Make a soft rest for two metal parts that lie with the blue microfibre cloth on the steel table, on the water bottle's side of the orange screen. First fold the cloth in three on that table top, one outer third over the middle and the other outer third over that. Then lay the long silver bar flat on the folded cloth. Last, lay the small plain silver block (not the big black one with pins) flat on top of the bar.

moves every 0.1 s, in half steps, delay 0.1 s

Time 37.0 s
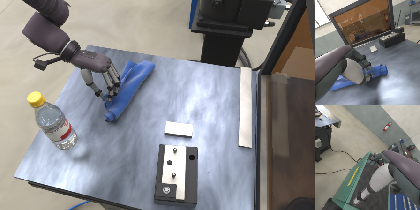C557 R457545113500600500597500477114t515476637i521609641m504609641r487610636l472611618e343489145 L459648358526590465405531508000t514469640i521454642m504455642r487458636l473455621e423534335

L543486483
L547486482500504500500
L547486482503504500500
L547488482503504500500
L546490480
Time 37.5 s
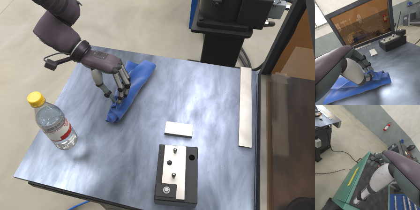C557 R457545113500600500597500477114t515476637i521609641m504609641r487610636l472611618e343489145 L468646355525590464405531511000t514469640i521454642m504455642r487458636l473455621e425532332

L545492479504502502500
L545492479
L543492480506502501500
L530494486
hold
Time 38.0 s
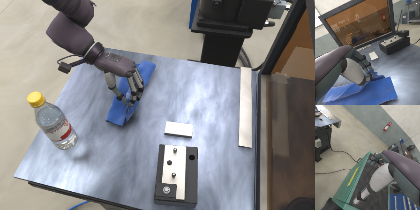C557 R457545113500600500597500477114t515476637i521609641m504609641r487610636l472611618e343489145 L478645351524591467405530513000t514469640i521454642m504455642r487458636l473455621e429529329

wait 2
L499498498
hold
L494504499
L484512500
L476522502
L470526501
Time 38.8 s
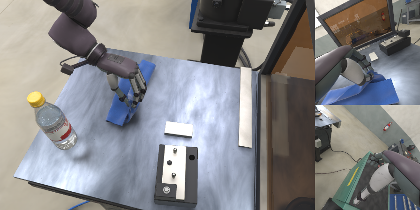C557 R457545113500600500597500477114t515476637i521609641m504609641r487610636l472611618e343489145 L478646351524591467405530514000t514469640i521454642m504455642r487458636l473455621e429530329

L474522500t502484495i499509495m500505497r500498501l500498500
L483514498t501494498i500499498m500496499r500490501l499490500
Lt501505499i500488499m500488499r500488500l500486500
Lt501510500i499485499m500484499r500486500l500483500
Lt500512500i499486499m500486499r501490499l501489500
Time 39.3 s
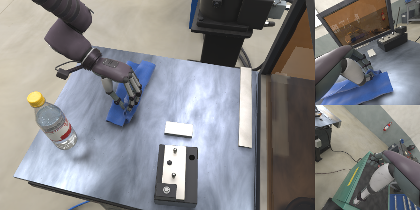C557 R457545113500600500597500477114t515476637i521609641m504609641r487610636l472611618e343489145 L473650351524591467405530514009t515470639i521446641m504447641r487447636l472443621e428532331

Lt500506501i500494500m500494500r500491500l500493500
Lr500495500
hold
Lt500499500i500501500
hold
hold
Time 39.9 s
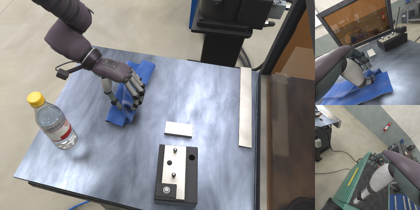C557 R457545113500600500597500477114t515476637i521609641m504609641r487610636l472611618e343489145 L473650351524591467405530514026t515479640i521437640m504437640r487437636l472434621e428532331

hold
L494490502t500509500i500491500m500491500r500491500l500491500
L491478508
L485468513
L483460514
L482458515
L482456515
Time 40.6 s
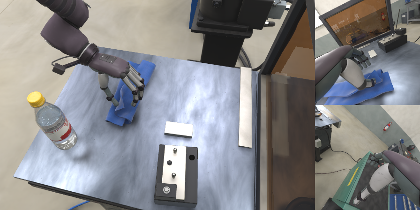C557 R457545113500600500597500477114t515476637i521609641m504609641r487610636l472611618e343489145 L472646352524591467405530514044t515487640i521429640m504429640r487428636l472425621e427530330

L485466513
L491478508
hold
L497496500
hold
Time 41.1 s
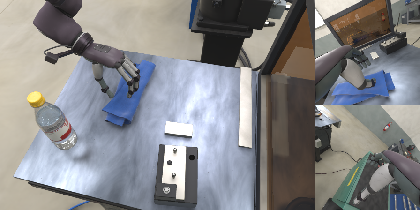C557 R457545113500600500597500477114t515476637i521609641m504609641r487610636l472611618e343489145 L469640355524591467405530514044t515487640i521429640m504428640r487428636l472425621e425526329

hold
L515500534509502514500
L535502570519504526500
L552502597527506535500
L557504606530506540500e564540480
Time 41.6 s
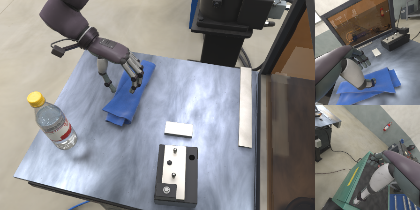C557 R457545113500600500597500477114t515476637i521609641m504609641r487610636l472611618e343489145 L473641364513595473403518517044t515487640i521429640m504428640r487428636l472425621e429528328

L557504609530506540500
L557506609530506540500
L556510605530506540500
L551516596528506537500
L536528566522504526500
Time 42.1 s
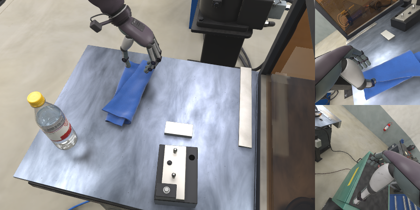C557 R457545113500600500597500477114t515476637i521609641m504609641r487610636l472611618e343489145 L482643387484598492403486522044t515487640i521428640m504428640r487428636l472425621e441543326

L519540536
L506544513
L498538504
L490524503
L481512503
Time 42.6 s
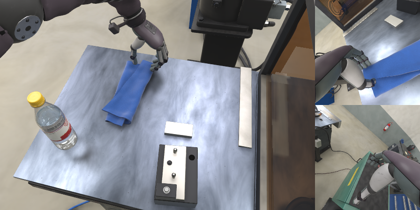C557 R457545113500600500597500477114t515476637i521609641m504609641r487610636l472611618e343489145 L485651392478597498405479522044t515487640i521428640m504428640r487428636l472425621e444552327

L476502502
L474498503
L474498503
L474498503
L473496505
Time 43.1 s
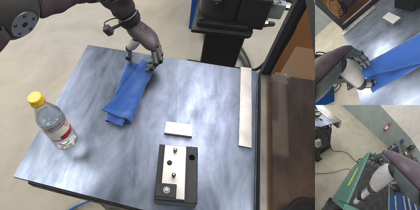C557 R457545113500600500597500477114t515476637i521609641m504609641r487610636l472611618e343489145 L480652393478598498405479522044t515487640i521428640m504428640r487428636l472425621e442551328

L474496503
L480496501
hold
hold
hold
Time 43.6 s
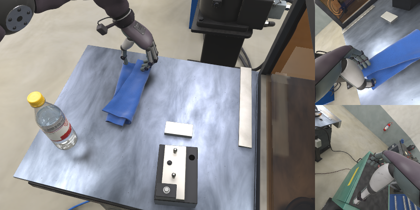C557 R457545113500600500597500477114t515476637i521609641m504609641r487610636l472611618e343489145 L476652393478598498405479522044t515487640i521428640m504428640r487428636l472425621e441550329

L497490500t500503500i500497500m500497500r500497500l500497500
L497482500t500505500i500495500m500495500r500495500l500495500
L497476500t500516500i500484500m500484500r500485500l500484500
L499474498t500523499i500478500m500480500r500479500l500481500
L496482498499500493500t500518500m500482500
L496490498497500487500r500490500l500493499
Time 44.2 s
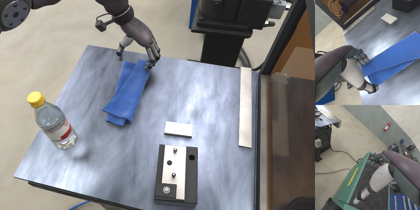C557 R457545113500600500597500477114t515476637i521609641m504609641r487610636l472611618e343489145 L476649394478598498405479522084t515508640i521408641m504409641r487408636l472406621e441548329

L493498501497500481500t500502500r500497500l500496499e483494511
L493498501497500481500
L493500501497500481500
L493500501497500481500
L494500499498500478500
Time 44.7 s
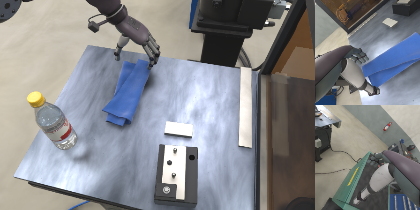C557 R457545113500600500597500477114t515476637i521609641m504609641r487610636l472611618e343489145 L476649394490599496403491522094t515512640i521404640m504403641r487403636l472401620e438546331

L494500499498500478500
L494500499498500478500
L493500501496500480500
L493500501497500481500
L493502501497500481500
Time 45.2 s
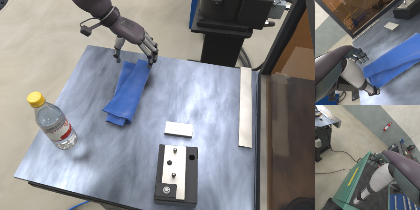C557 R457545113500600500597500477114t515476637i521609641m504609641r487610636l472611618e343489145 L476649394506600494403507523094t515512640i521404640m504403641r487403636l472401620e432546335

L494508499499500486500
L497514500
L499522498
L499524498
L499524498
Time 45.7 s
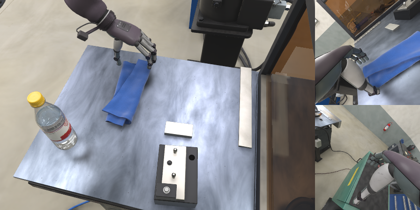C557 R457545113500600500597500477114t515476637i521609641m504609641r487610636l472611618e343489145 L476653394512599494403513523094t515512640i521404640m504403641r487403636l472401620e430548337

L497518500t500499500i500501500r500502500l500502500
L497512500t500495501i500503500m500501500r500506500l500506500
L494504499t500495500i500505500m500505500r500504500l500504500
L492500499499500498500t500497501i500502501m500501500r500504500l500504500
L490498500t500492501i500504500m500503500r500503500l500503500
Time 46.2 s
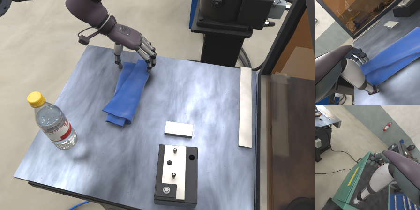C557 R457545113500600500597500477114t515476637i521609641m504609641r487610636l472611618e343489145 L476655394512599494403513523086t515508640i521408640m504406641r487408636l472406620e429551338

L490498500500500497500t501485501i499508500m500504500r500504500l500504500
L492498499500500497500t501485501i499509500
L492498499t500488500i500507500m500505500r500503500l500503500
L492498499t500491499i500507499m500507499r500506500l500505500
L491498502500500497500t500492498i500507499m500507499r500507500l500506500
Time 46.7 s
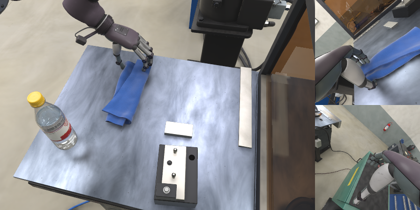C557 R457545114500600500597500477114t515476637i521609641m504609641r487610636l472611618e343489145 L474655394513599493404515523062t515491641i521417641m504412641r487413636l472411620e428550338

L491498502499500496500t500493498i500507499m500507499r500507500l500506500
L490498500i500505500m500505500r500506500l500506500
L490498500i500504500m500505500r500505500l500506500
L490498500500500497500m500504500r500505500l500505500
Lt500502500r500505500l500505500
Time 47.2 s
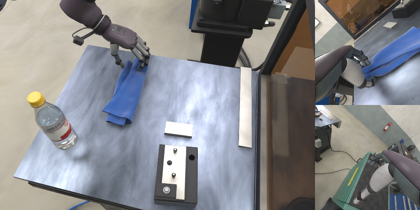C557 R457545113500600500597500477114t515476637i521609641m504609641r487610636l472611618e343489145 L472656395515599493404516522044t516483639i521426640m504422640r487423636l472421620e427551339

L493498501t500504500m500502500r500505500l500504500
L496496498499500498500l500504500
Lt500503500m500502500r500503500
Lt500501500i500501500r500503500l500503500
Lm500502501
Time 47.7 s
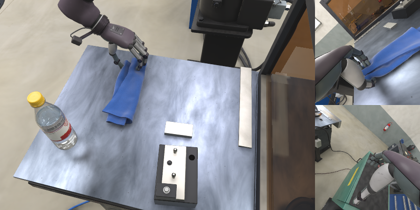C557 R457545113500600500597500477114t515476637i521609641m504609641r487610636l472611618e343489145 L472655395516598493404518522046t515487639i520427640m504425640r487429636l472427620e426551340

hold
Lr500501500l500501500
Lt500502501i501499501m500499500r500499500l500499500
L499496498t500506501i501495501m500495500r500493500l500493501
L499492498t500511501i500490501m500491500r500487500l500487500
L499486498t500511500i500490500m500491500r500487500l500486500
L499476498r500491500
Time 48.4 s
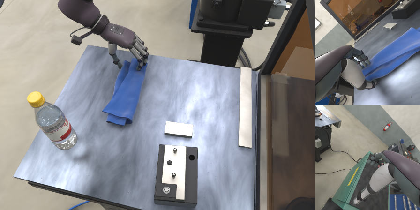C557 R457545113500600500597500477114t515476637i521609641m504609641r487610636l472611618e343489145 L472655395516598492404518522057t515493640i521422641m504421641r487424636l472421621e426550340

L499460498
L505446493504500502500i500499500
L514438483511498504500
L527434467519498507500
L537432457526498512500
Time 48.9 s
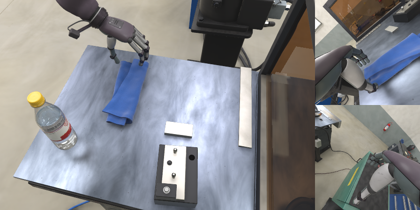C557 R457545114500600500597500477114t515476637i521609641m504609641r487610636l472611618e343489145 L472648394516599495404517522070t515501640i521416641m504416641r487415636l472413621e426543337

L534442456526498512500
hold
L507482486
L500494497
hold
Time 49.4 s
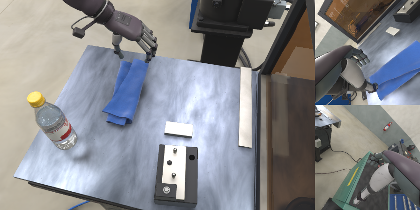C557 R457545113500600500597500477114t515476637i521609641m504609641r487610636l472611618e343489145 L478638389509599509403507523070t515501640i521416641m504415641r487415636l472413621e429528327

hold
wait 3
L499498496
hold
hold
hold
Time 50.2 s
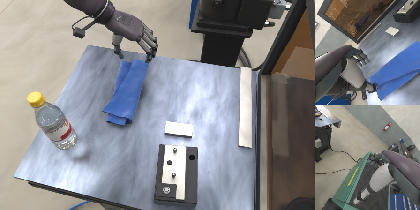C557 R457545113500600500597500477114t515476637i521609641m504609641r487610636l472611618e343489145 L478638388509599509403507523070t515501640i521416641m504415641r487415636l472413621e430528327

hold
Li500499500m500501500
Lt500505501i499492501m500513496r500507498l500502500
Lt500514500i496484501m501538475r501526487l499519497
Lt500520498i495479500m502544456r503546462l501547480
Lt500516497i495484498m502531453r504542442l504550458
Lt500510498i497491499r503522452l506531449
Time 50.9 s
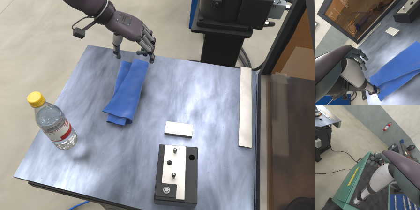C557 R457545113500600500597500477114t515476637i521609641m504609641r487610636l472611618e343489145 L478638388509599509403507523073t515515640i518399642m505453614r488446619l472438616e429528327

Lm501503488l503509466
Li500499500m500501492r500500492l502500485
Lm500500494l501500495
hold
hold
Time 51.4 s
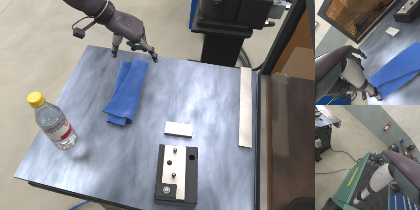C557 R457545113500600500597500477114t515476637i521609641m504609641r487610636l472611618e343489145 L478638388509599509403507523081t515524637i515391641m506465581r491468570l478468564e429528327

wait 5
L536500483501500502500t500489502i500507500
L573504468504498502500t500482502i500512500e536504475
L605508454t500484501i500512500e550508466
L613508448507498502500t500494500i500512500
L614508450t500498500i500503500
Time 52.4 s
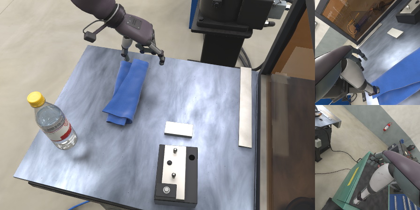C557 R457545113500600500597500477114t515476637i521609641m504609641r487610636l472611618e343489145 L487639385508599510403506522059t515508639i515402641m506465580r491468570l478469563e434528324

L614506450507498502500t500492501i500507500m500500498r500500498l500499499
L614508450507498502500t500497500i500503500m500500499r500501500l500499500
L616506448507498502500t500492501i500509500m500500498r500500498l500500499
L616508448507498502500t500504500i500501500m500500501r500500501l500500501
L616508448i500499500
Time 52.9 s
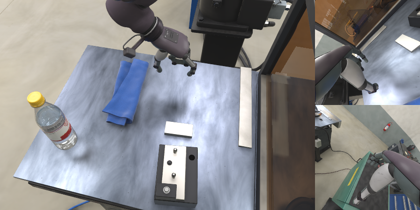C557 R457545113500600500597500477114t515476637i521609641m504609641r487610636l472611618e343489145 L511641375506599514402503521048t515502640i515412641m506465579r491468569l478468562e445532316

L616508448506498501500l500500501
L613508451506498501500e559552446
L605510454507498502500
L595514461
L578518469
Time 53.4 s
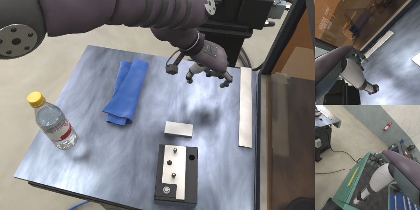C557 R457545113500600500597500477114t515476637i521609641m504609641r487610636l472611618e343489145 L536644364504598517402500520053t515506640i515411641m506465580r491468570l478468563e459544305

L563520479
L554522484
L547522487
L532516492
hold
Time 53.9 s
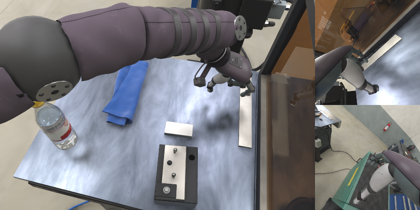C557 R457545113500600500597500477114t515476637i521609641m504609641r487610636l472611618e343489145 L549649361503598518402500520053t515506640i515411641m506465580r491468570l478468563e464557303

hold
hold
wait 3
L497496500
L497496503
hold
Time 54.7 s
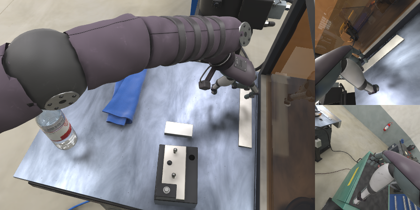C557 R457545113500600500597500477114t515476637i521609641m504609641r487610636l472611618e343489145 L551649360504598518402500520053t515506640i515411641m506465580r491468570l478468563e464558303

hold
hold
L499512498
L500526500
L500532500
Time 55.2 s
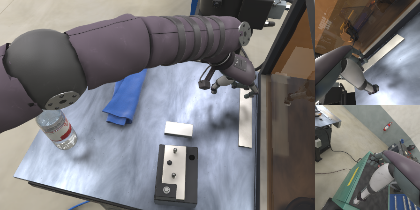C557 R457545113500600500597500477114t515476637i521609641m504609641r487610636l472611618e343489145 L551651361504598518402500520053t515506640i515411641m506465580r491468570l478468563e464559303

L498526501
L500518500
L497516500
L492510499
L483506501
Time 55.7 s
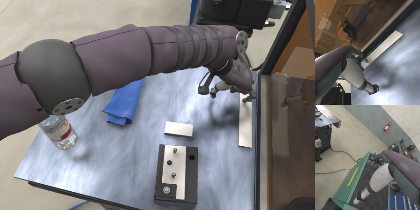C557 R457545113500600500597500477114t515476637i521609641m504609641r487610636l472611618e343489145 L551655361504598519402500520052t515506640i515411640m506465580r491468570l478468563e464563304

L470506501497500503500
L460504505495500504500
L451504504495500504500
L448504507494500502500i501504501
L447504505494500502500i501505501
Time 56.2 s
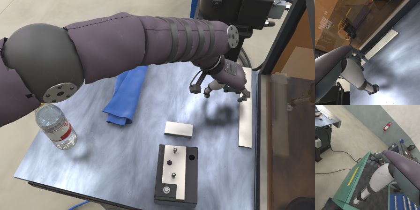C557 R457545113500600500597500477114t515476637i521609641m504609641r487610636l472611618e343489145 L544656361504599516402501520053t515506640i515410641m506465580r491468570l478468563e462557306

L451496507494500502500i500501500
L453494503494500502500
L453496503494500502500
L451496504494500502500i500499500
L454496504494500502500
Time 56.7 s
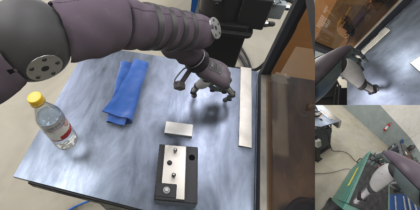C557 R457545113500600500597500477114t515476637i521609641m504609641r487610636l472611618e343489145 L535656362503599513402500519052t515506640i515411641m506465580r491468570l478468563e459551309

L467486504e491480505
L483476501t500496499i500506497e496482498
L502466499494500499500t500492494i500512488e501490494
L516464494492500499500t500489488i500513484
L532474492490500500500t500489485i500508489
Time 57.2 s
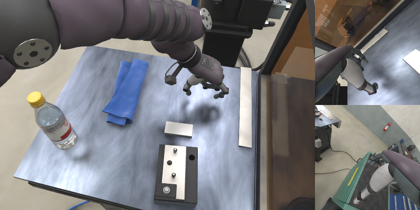C557 R457545113500600500597500477114t515476637i521609641m504609641r487610636l472611618e343489145 L531653363502600509402500520041t515499636i515421632m506465580r491468570l478468563e457547310

L545488489488500502500i500504494
L554500484487500500500t499498498i500501500
L554504487489500499500t500496500i501504498m500500498r500500499l500500498
L538502489492500499500t500498498i500499500m500500501r500500501l500501500
L521500493t500496498i500502499m500500499r500500499l500500499
